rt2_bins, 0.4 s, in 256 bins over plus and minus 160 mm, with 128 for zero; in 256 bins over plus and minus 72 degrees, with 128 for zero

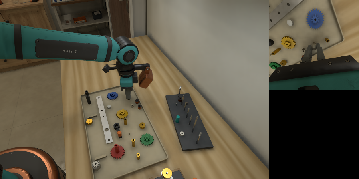R 723 187 836, 0 0 -100, 17 98 0, 17. Camera 674 -363 1381, 10 72 -69, 98 -18 -4

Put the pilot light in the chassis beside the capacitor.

0 136 115 153 129 128 127 255
